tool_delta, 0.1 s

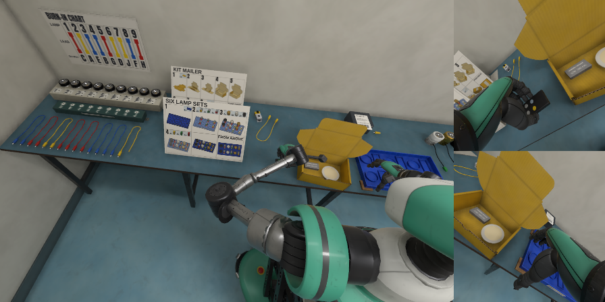R 686 783 433, 0 100 8, 6 -8 99, 96, tips 15 -10 124, 21 103 125, 4 103 125, -13 104 121, -28 102 103. L 326 826 530, 0 100 -2, -13 -2 -99, 35, tips 15 -21 125, 21 -71 125, 4 -71 126, -12 -67 122, -27 -67 110. Base. Camera 1746, 4 82 58, 100 -5 0

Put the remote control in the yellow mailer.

R500500500t500501500i500500500m500500500r500500500l500500500 L531491487497500503485t501483497i500510498m501506498r500501500l500500500 B500500500
